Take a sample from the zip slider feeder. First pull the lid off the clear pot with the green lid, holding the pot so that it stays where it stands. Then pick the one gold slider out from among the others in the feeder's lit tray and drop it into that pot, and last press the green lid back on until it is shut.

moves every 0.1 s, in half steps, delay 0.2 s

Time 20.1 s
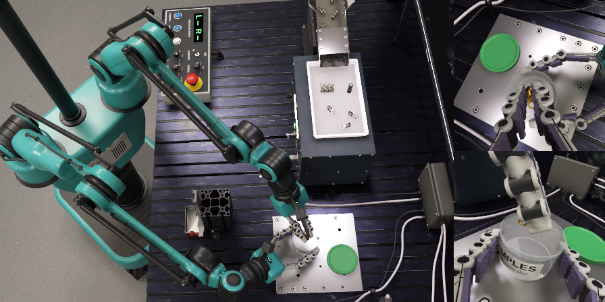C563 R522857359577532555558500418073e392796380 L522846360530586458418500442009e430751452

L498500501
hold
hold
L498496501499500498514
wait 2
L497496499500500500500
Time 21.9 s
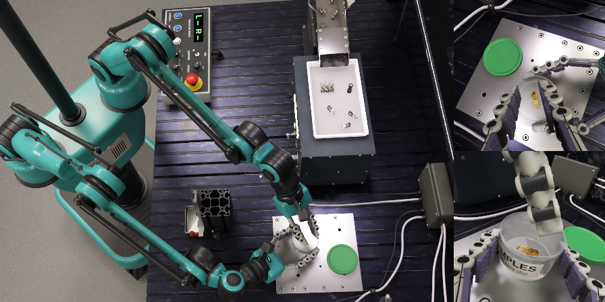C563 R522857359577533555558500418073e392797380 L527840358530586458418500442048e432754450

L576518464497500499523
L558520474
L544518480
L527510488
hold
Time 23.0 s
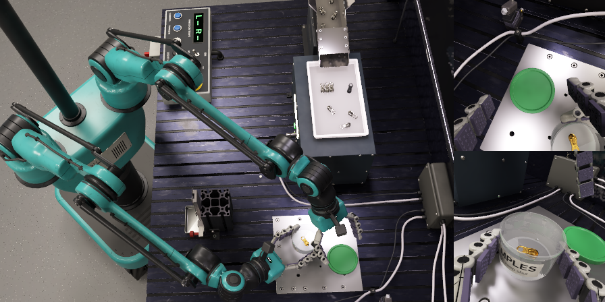C563 R522857359577532555558500418073e392796380 L545844349530586458418500442100e444773443

L508560488
L505546491
L501534493
L502522495
L501512497
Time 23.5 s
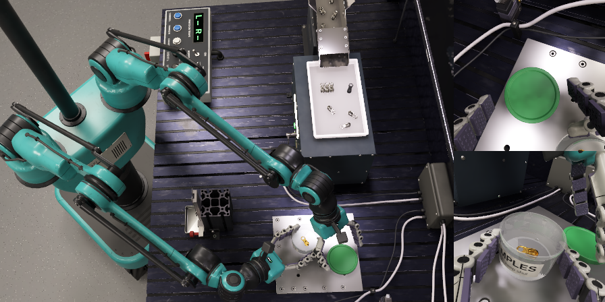C563 R522857359577532555558500418073e392796380 L547855347530586458418500442100e447780441

hold
L498500501
L498498501
L498498501502500499474
hold
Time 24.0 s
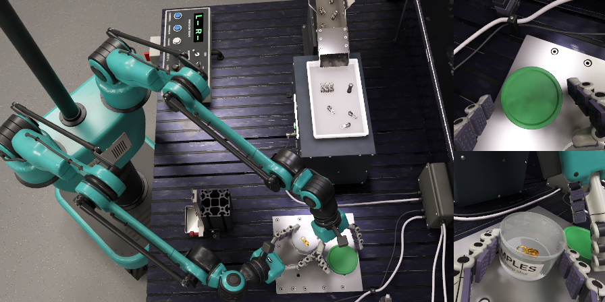C563 R522857359577532555558500418073e392796380 L548858347530586458418500442100e447782440

hold
hold
hold
hold
hold
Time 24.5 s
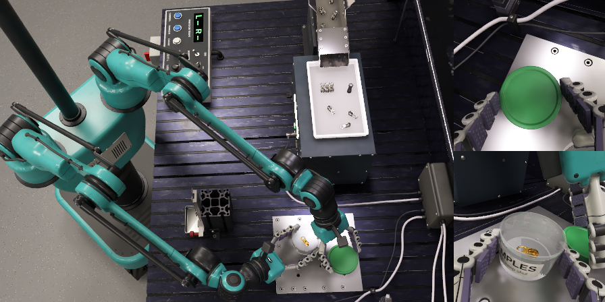C563 R522857359577532555558500418073e392796380 L548858347530586458418500442084e447782440

hold
L498478501
L496458502
L495424502
L485406507
L460416518
L432442535
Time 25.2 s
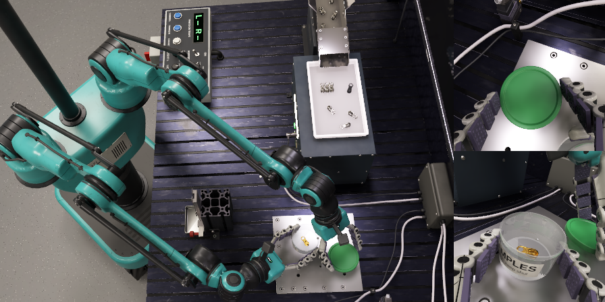C563 R522857359577532555558500418073e392796380 L547849347530586458418500442084e446779441

L408474548
L397492555500500500500
L402504550
L415506545
L436506533
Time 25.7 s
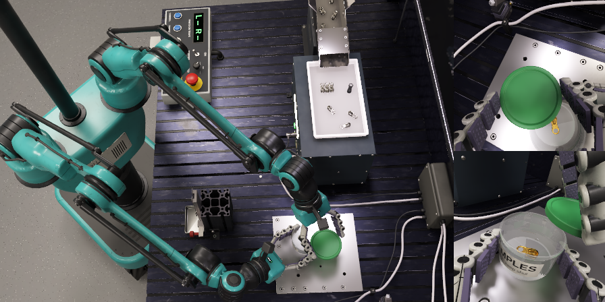C563 R522857359577532555558500418073e392797380 L531843355531585457418501442084e434757449

L453504523
L473502512
hold
hold
hold
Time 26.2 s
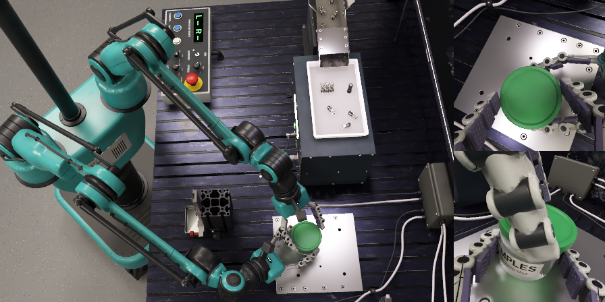C563 R522857359577532555558500418073e392797380 L522844360530586458418500442084e429751452

L498496501
hold
L498500501
L499506503
L501510502
L501512502
L500510500
L498510501
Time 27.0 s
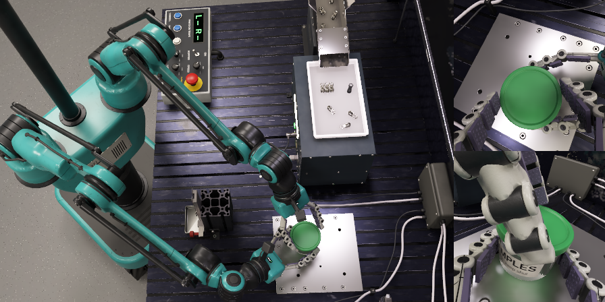C563 R522857359577532555558500418073e392797380 L523845360530586458418500442084e430752452

L498508501
L498506501
L498508501
L498512501
L498514501
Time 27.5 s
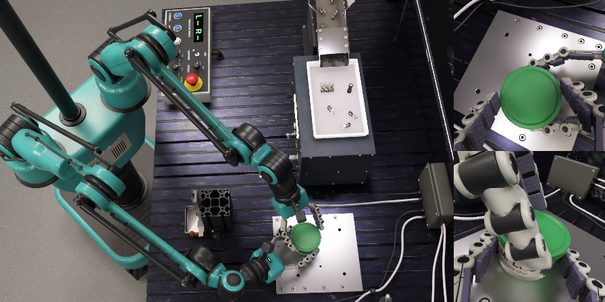C563 R522857359577532554558499418073e392797380 L523847360530586458418500442084e430752451

hold
L498508501
L498502501
L498498501
L498494501
L498492501
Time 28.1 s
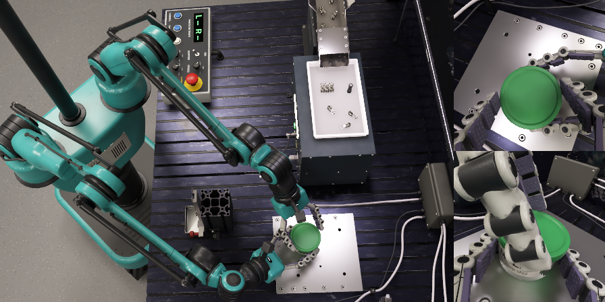C563 R522857359577532555558499418073e392797380 L523847360530586458418500442084e430752451

hold
L498492501
hold
hold
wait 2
R498498501500500500530 L498496501500500500516
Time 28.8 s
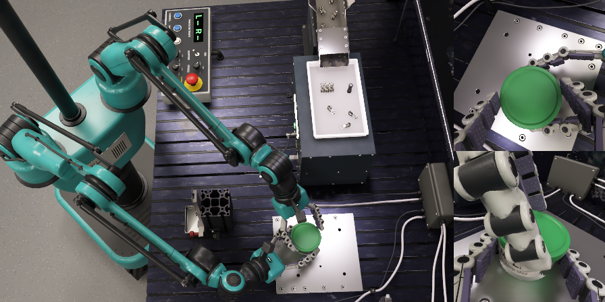C563 R522857359577532555558500418073e392796380 L523847360530586458418500442084e430752451

hold
hold
hold
hold
hold
R496496500 L498496501
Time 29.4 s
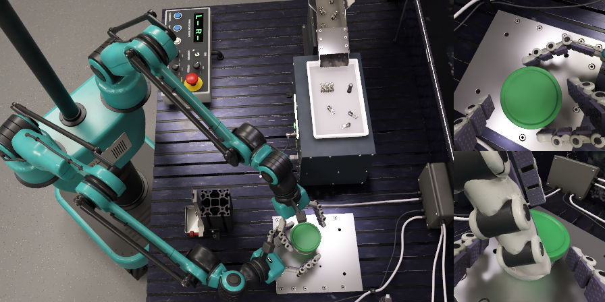C563 R522857359577532555558500418104e392797380 L523847360530586458418500442100e430752451

R486492493 L497484503
R473484484 L497468508
R456474469 L494440516
R441462461 L489416525
R437450458 L483402536
R441438461 L478402545
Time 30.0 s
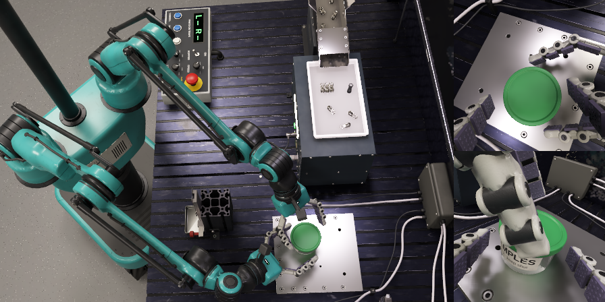C563 R518855356577532554558500418104e390792378 L523842361530586458418500442100e428749454

R455434472 L478412545
R469436481 L479426542
R482446488 L482444534
R489458494 L487458525
R492472497 L492474517
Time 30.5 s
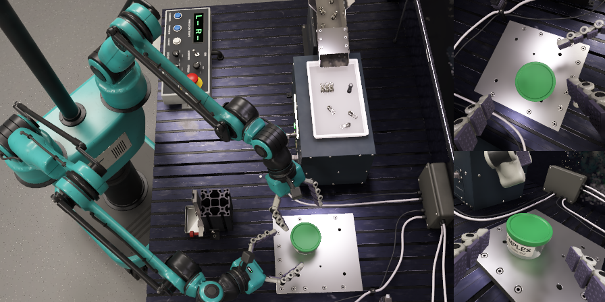C563 R509844350577533554558500418104e384782377 L519825369530586458418500442100e420740462

hold
hold
hold
hold
hold
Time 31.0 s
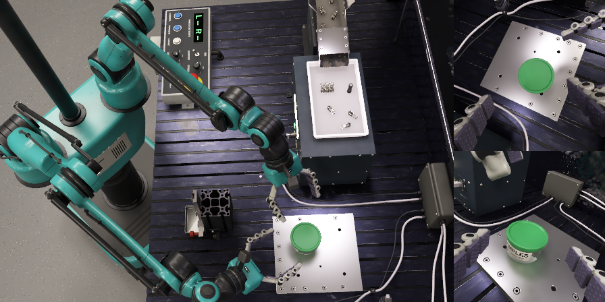C563 R508840349577533555558500418104e383780377 L518821372530586458418500442100e419739464

hold
hold
hold
hold
hold
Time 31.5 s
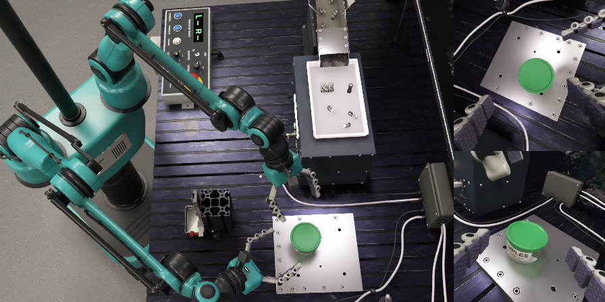C563 R508840349577532555558500418104e383780377 L518821372530586458418500442100e419739464

hold
hold
hold
hold
hold
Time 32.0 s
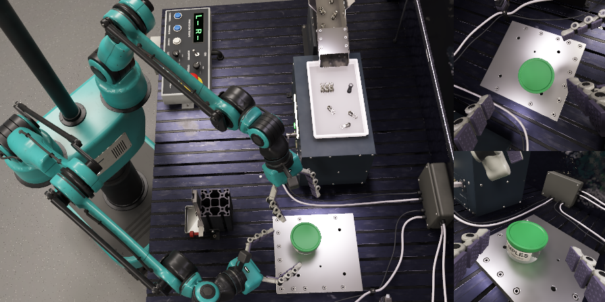C563 R508840349577532555558500418104e383780377 L518821372530586458418500442100e419739464

done
